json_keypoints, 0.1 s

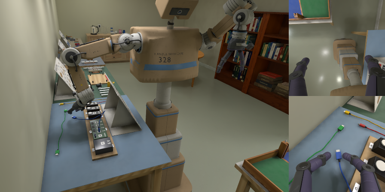R -113 -593 65, -62 -35 -71, -50 87 0, 26, tips 0 -22 146, 0 21 147. L 380 152 450, 0 0 -100, 0 -100 0, 126, tips 0 75 146, 0 -74 147. Base. Camera 1049 -574 705, -84 34 -43, 36 93 4
{"right": {"points": [-39.1, -551.2, 149.6, -101.6, -613.2, 64.8, -124.4, -573.1, 64.8], "thumb": [0.0, -21.8, 146.1], "index": [0.0, 21.0, 146.8]}, "left": {"points": [380.4, 152.2, 570.1, 380.1, 79.3, 450.1, 380.1, 225.4, 450.2], "thumb": [0.0, 74.6, 146.0], "index": [0.0, -74.1, 146.5]}, "base": [0.0, 0.0, 0.000]}

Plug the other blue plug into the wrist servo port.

{"right": {"points": [-56.7, -541.8, 125.3, -111.8, -611.7, 41.5, -139.5, -574.5, 41.5], "thumb": [0.0, -21.8, 146.6], "index": [0.0, 21.2, 146.8]}, "left": {"points": [380.2, 152.3, 570.2, 380.1, 79.2, 450.2, 380.1, 225.3, 450.2]}}
